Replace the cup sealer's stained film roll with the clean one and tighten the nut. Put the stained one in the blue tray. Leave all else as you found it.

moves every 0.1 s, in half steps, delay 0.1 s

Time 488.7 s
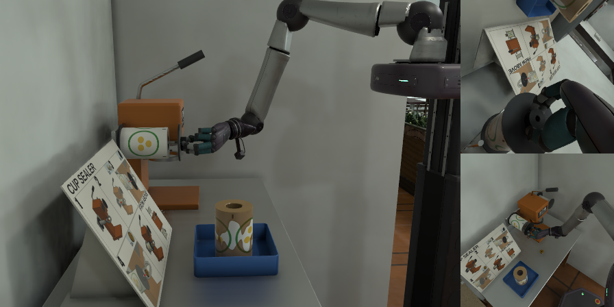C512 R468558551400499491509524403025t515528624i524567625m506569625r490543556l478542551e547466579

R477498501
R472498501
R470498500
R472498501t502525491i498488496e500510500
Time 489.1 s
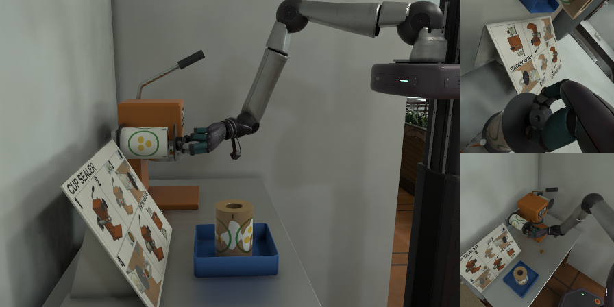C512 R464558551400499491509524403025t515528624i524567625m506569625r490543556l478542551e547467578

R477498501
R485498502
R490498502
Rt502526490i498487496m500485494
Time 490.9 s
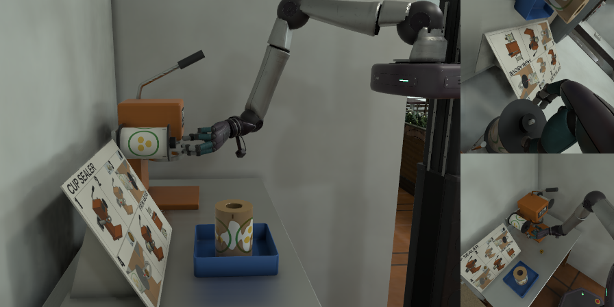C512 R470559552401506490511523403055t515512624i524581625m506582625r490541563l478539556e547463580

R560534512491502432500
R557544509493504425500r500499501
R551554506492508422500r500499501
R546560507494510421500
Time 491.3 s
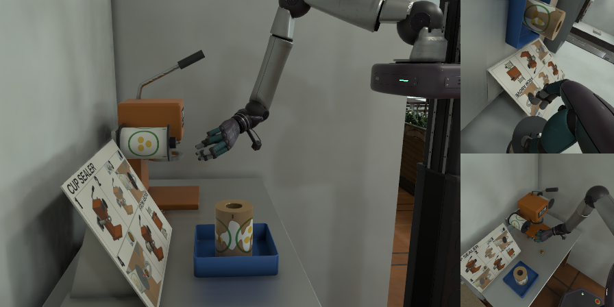C512 R480566554408539490517514402055t515512624i524581625m506582625r490541565l478539559e548455577

R541564508495512420500l501500501
R536566508497514421500
R529568507498514419500
R523570505500514421500
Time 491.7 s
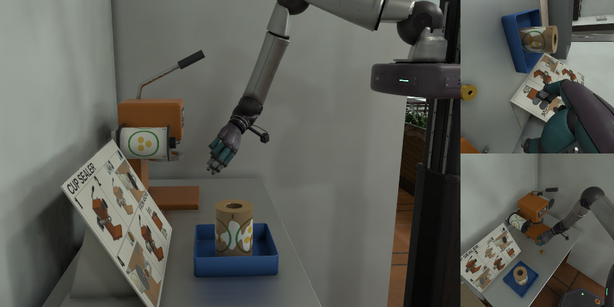C512 R487578555433574493515504401055t515512624i524581625m506582625r490540566l479539560e546455569

R516570501502514421500
R513570498504514425500
R510564495504512433500
R508556497505508445500
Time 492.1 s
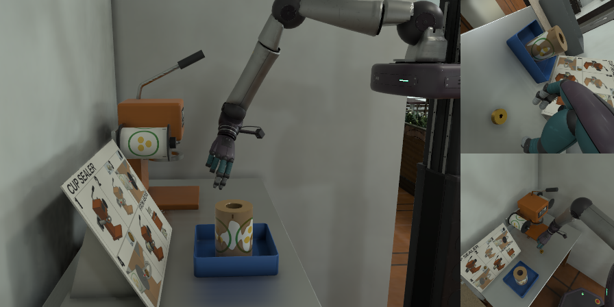C512 R492590556471596496509499400055t515512624i524581625m506582625r490540566l479539560e542467559

R508542497504506460500
R507528498503504473500
R504514498
R503506500
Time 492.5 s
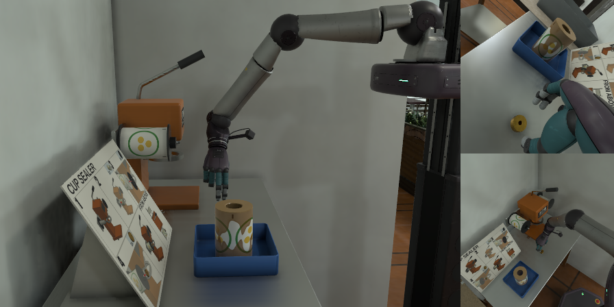C512 R494598556497600499505500400055t515512624i524581625m506582625r490540566l479539560e541481555

hold
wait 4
R500498500
hold
R500498500
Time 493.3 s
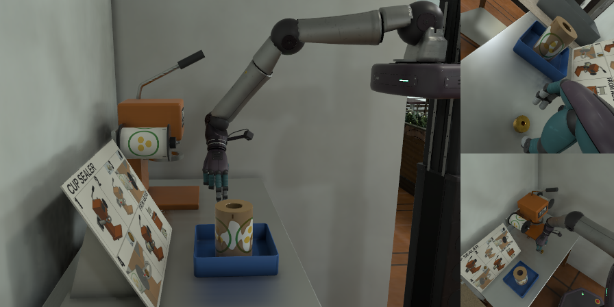C512 R494599556500600500504500400055t515512624i524581625m506582625r490540566l479539560e541483555

hold
hold
R501510499t500505500i500498500m500498500
R501522499t501516499i499492500m500493499r500500498l500500498
R503540497t500507500i500496500m500497500r500500499l500500499
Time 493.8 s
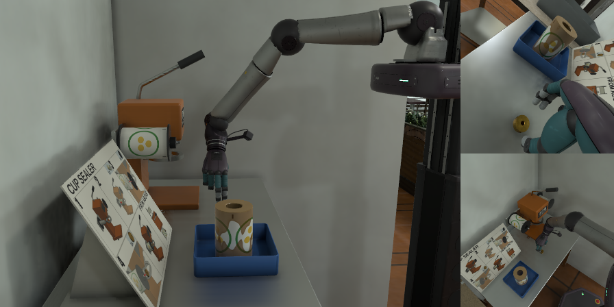C512 R493600556500600500504500400051t515514624i524580625m506581625r490540566l479539560e541484555

R503552497t501518497i499490499m500491498r500500498l500500498
R501554496t499493501i500502500m500501501r500500501l500500501
R501548496
R501534499
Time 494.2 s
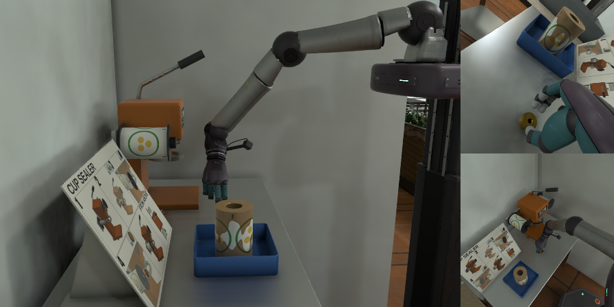C512 R493608555500600500504500400036t516524624i523574625m506575625r490540565l479539559e543492556

R501520499m500502500
R500510500
hold
hold
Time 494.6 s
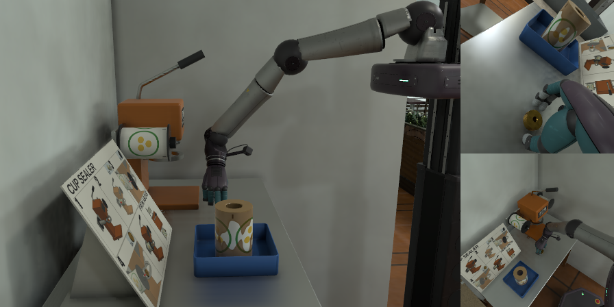C512 R493612555500600500504500400047t515516624i523578625m506578625r490540566l479539559e544497557

hold
hold
Rt500513500i500489500m500488500
hold
R503498500t500508500i500492500m500492500
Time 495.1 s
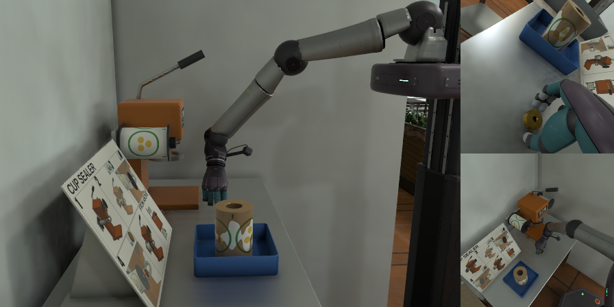C512 R493612555500600500504500400036t515521625i523573625m506573626r490540566l479539559e544497557

Rt501509498i500496499m500497499r500500499l500500499
Rt502520493i499491497m500492496r500500497l500500498
Rt504532487i498485495m499486494l501500497
Ri498483495m499486494r500500497
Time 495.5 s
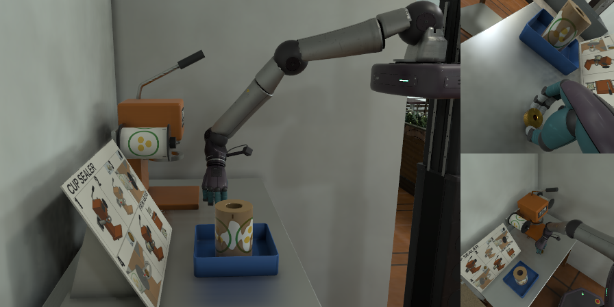C512 R493612555500600500504500400024t515529624i524569625m506567624r490540564l478539558e544497557

Rt503530488i498481494m500485494r500500497l501501498
R503494500m500485494l501500498
R503488500r500500497l500500498
R503478500501498501500t503527489i497483495m499487495l500500498
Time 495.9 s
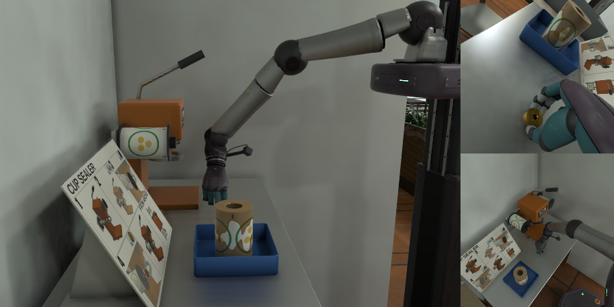C512 R493612555500600500504500400023t515529624i524568625m506566624r490540561l479540555e544497557

R501464501503496508500t502524491i497485496m500489496r500501497l500500498
R501450501508490518500t502521493i498487497m500491497l500501498e482418484
R504436501512484528500t502519494i498488497m500492497r500501498l500501498e483386477
R507426498517478537500t502517495
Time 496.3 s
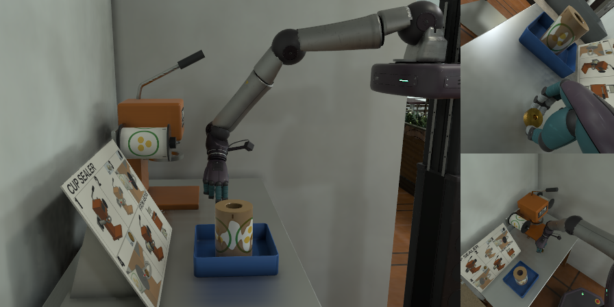C512 R493606555494600502507503400023t515529624i524568625m506566625r490541558l479540553e542490556

R508420497522470547500t501515495i499489497m500493497r499501499l500501499
R507420495525464553500t501515496i499490497m500494498r499501499l500501499
R505422494528460555500t501516495
R503426494531460555500t502521493i498488496m500491497r500501499
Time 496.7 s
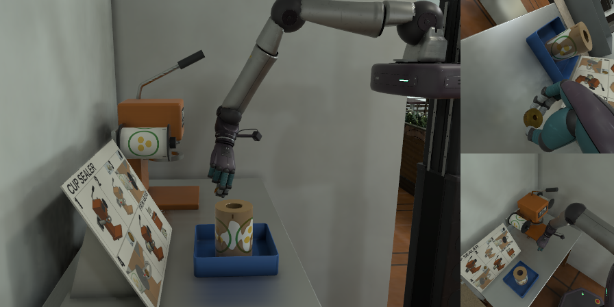C512 R492594555467594510521518404024t515528624i524568625m506566624r490542557l478542551e541468552

R501428496532458554500t503524492i498487496
R500432497532458554500t503526491i498486496m500489496
R499436499532458551500t503527490i498485496r500501500
R494440497533460550500
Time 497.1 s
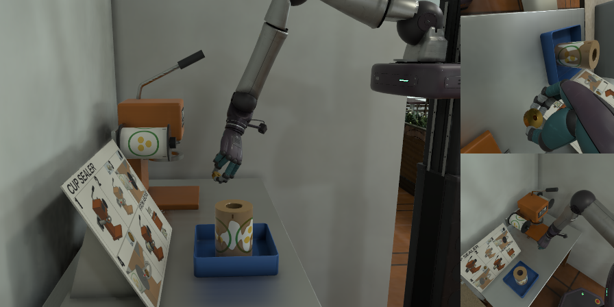C512 R491582555437576514532542415023t515529624i524568625m506566624r490542556l478542551e544451552

R490442499536460547500t503525491
R486442495536462547500t502523492i498485496m500490496
R484444494537462548500t502521493i498486496
R481446491540462551500t502519494i498488497m500492497
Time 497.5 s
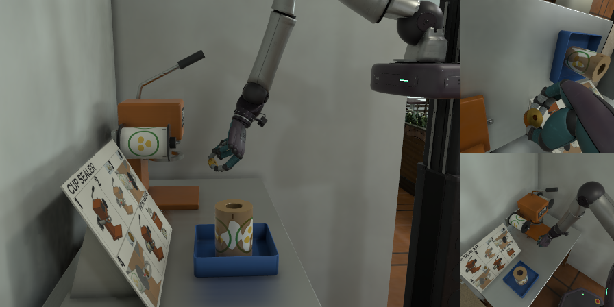C512 R488572554416554510534566433023t515529624i524568625m506566625r490543556l478542551e548441555

R477450492545464552500t502518495
R470456494546468553500t502516495i499489497m500493498
R464462497546472553500m500494498
R459466497543476551500t501515495i499490497
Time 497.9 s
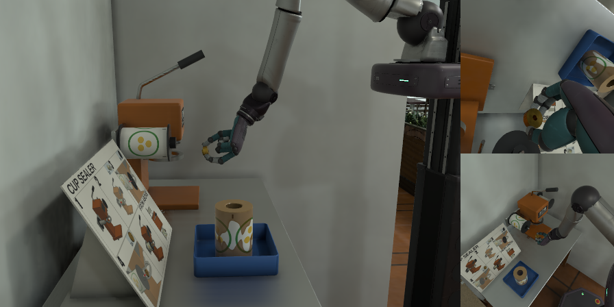C512 R483563552404527501523587456024t515529624i524568625m506566625r490543556l478542551e548440543

R453472498537480542500
R452478496528486534500t502518495i498489497m500493497
R455488496519490523500t503522493i498487496m500491496
R463494496t503525491i498485496m500489496
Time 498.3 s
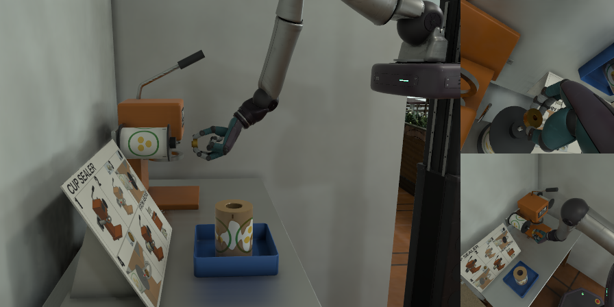C512 R475558551400504494506597476023t515528624i524568625m506566625r490543556l478542551e547446531

R472496498t503526491i498485495
R482498499t503525491
R492498500m499490496
Rt503523492i498486496m499491496
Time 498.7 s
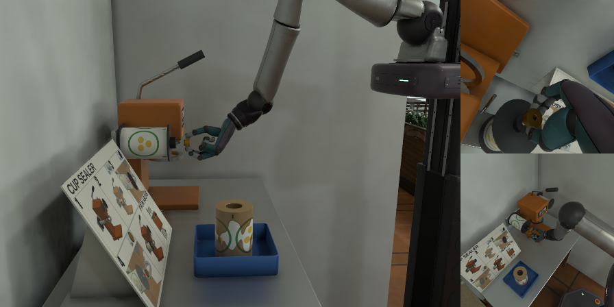C512 R471558551400501492502598480023t515529624i524568625m507566625r490543556l478542551e546449528

Rt503521493i498487496m499492497
R501498501501500501500t502520493m500492497
Rt502519494i498488497
Rm500493498
